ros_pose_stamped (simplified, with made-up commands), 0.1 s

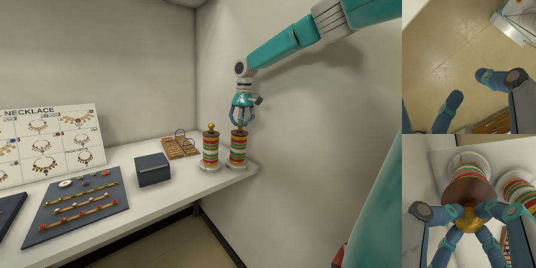R 458 -632 1003, 0 0 -100, 92 39 0, 22, tips 0 -17 121, 17 0 122, 0 18 122, -18 0 122. L 445 284 1258, 0 0 -100, -17 -99 0, 23, tips 0 18 123, 96 0 109, 0 -18 123, -96 0 109. Base. Head -46 21. Camera 140 -66 1195, 65 -67 -35, -72 -70 0
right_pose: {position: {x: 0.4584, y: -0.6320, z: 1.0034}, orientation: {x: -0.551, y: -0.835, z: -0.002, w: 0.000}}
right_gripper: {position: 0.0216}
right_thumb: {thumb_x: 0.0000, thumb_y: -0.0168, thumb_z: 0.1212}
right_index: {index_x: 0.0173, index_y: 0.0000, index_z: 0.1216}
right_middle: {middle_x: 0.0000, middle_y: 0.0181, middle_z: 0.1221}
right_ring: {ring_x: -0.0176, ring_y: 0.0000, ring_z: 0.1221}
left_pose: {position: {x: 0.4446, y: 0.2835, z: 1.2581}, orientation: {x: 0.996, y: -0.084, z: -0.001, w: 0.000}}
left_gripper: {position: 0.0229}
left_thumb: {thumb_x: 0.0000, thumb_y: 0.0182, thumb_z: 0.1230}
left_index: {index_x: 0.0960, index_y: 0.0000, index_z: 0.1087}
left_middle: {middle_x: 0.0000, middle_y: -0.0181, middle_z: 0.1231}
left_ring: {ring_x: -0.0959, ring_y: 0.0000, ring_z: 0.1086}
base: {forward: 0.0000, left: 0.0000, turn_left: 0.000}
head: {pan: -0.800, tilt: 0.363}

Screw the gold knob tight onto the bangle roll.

right_pose: {position: {x: 0.4584, y: -0.6328, z: 0.9998}, orientation: {x: -0.733, y: -0.680, z: -0.001, w: 0.000}}
right_gripper: {position: 0.0067}
right_thumb: {thumb_x: 0.0000, thumb_y: -0.0005, thumb_z: 0.1118}
right_index: {index_x: -0.0087, index_y: 0.0000, index_z: 0.1046}
right_middle: {middle_x: 0.0000, middle_y: -0.0092, middle_z: 0.1048}
right_ring: {ring_x: 0.0096, ring_y: 0.0000, ring_z: 0.1048}
left_pose: {position: {x: 0.4453, y: 0.2828, z: 1.2578}, orientation: {x: 0.996, y: -0.084, z: -0.002, w: 0.000}}
left_gripper: {position: 0.0231}
left_thumb: {thumb_x: 0.0000, thumb_y: 0.0183, thumb_z: 0.1230}
left_index: {index_x: 0.0961, index_y: 0.0000, index_z: 0.1086}
left_middle: {middle_x: 0.0000, middle_y: -0.0181, middle_z: 0.1230}
left_ring: {ring_x: -0.0953, ring_y: 0.0000, ring_z: 0.1095}
base: {forward: -0.0002, left: 0.0000, turn_left: 0.000}
head: {pan: -0.799, tilt: 0.363}
